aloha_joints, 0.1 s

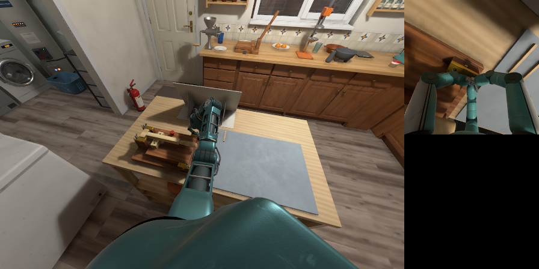R joints 54 51 58 41 -101 107, 461 -405 71, 0 0 -100, -87 -50 0, 9, tips 0 -13 136, 13 7 136, -9 5 136. Torso joints 664. Base. Head -45 50. Camera 84 -54 694, 45 -45 -77, -71 -71 0
[0.943, 0.885, 1.020, 0.708, -1.762, 1.868, 0.06, 0.000, -0.013, 0.136, 0.013, 0.007, 0.136, -0.009, 0.005, 0.136, 0.664, 0.000, 0.000, 0.000, -0.786, 0.874]

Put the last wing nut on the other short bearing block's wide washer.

[0.940, 0.852, 1.078, 0.683, -1.705, 1.976, 0.00, 0.000, -0.011, 0.134, 0.007, 0.006, 0.133, -0.006, 0.006, 0.134, 0.664, 0.000, 0.000, 0.000, -0.786, 0.874]
